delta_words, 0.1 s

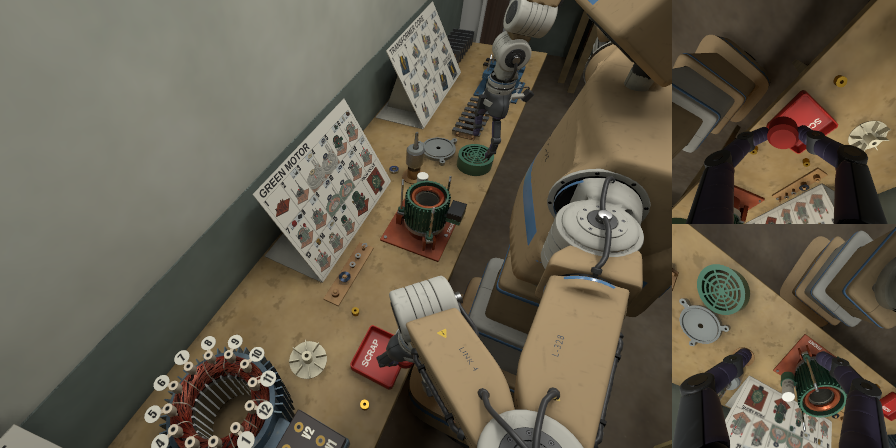R 322 649 811, -6 100 -1, 9 0 -100, 75, tips 0 -46 146, 0 46 147. L 70 760 297, -5 98 17, -96 0 -27, 28, tips 0 22 145, 0 -23 146. Base. Camera 862, -7 76 65, 100 9 0

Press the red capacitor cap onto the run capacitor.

R left 2 open 1t500500500i500500500 L right 0 tipaway 0 close 14t500480491i500531487 B503457499
